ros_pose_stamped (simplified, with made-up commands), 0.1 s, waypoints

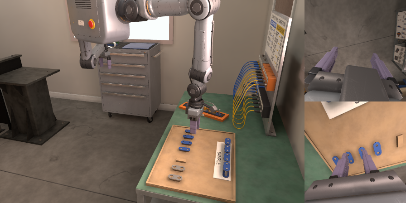R 96 -547 935, 0 0 -100, -96 -27 0, 39. L 361 501 1008, 0 0 -100, 0 -100 0, 94. Base. Camera -777 -1092 1539, 66 63 -41, 68 -73 -2
right_pose: {position: {x: 0.0965, y: -0.5469, z: 0.9349}, orientation: {x: -0.797, y: 0.604, z: -0.002, w: 0.001}}
right_gripper: {position: 0.0387}
left_pose: {position: {x: 0.3607, y: 0.5005, z: 1.0076}, orientation: {x: 1.000, y: 0.000, z: 0.000, w: 0.000}}
left_gripper: {position: 0.0940}
base: {forward: 0.0000, left: 0.0000, turn_left: 0.000}

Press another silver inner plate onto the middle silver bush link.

right_pose: {position: {x: 0.0221, y: -0.5682, z: 0.9339}, orientation: {x: -0.812, y: 0.584, z: -0.002, w: 0.002}}
left_pose: {position: {x: 0.3608, y: 0.4998, z: 1.0076}, orientation: {x: 1.000, y: 0.000, z: 0.000, w: 0.000}}
base: {forward: 0.0000, left: 0.0001, turn_left: 0.000}
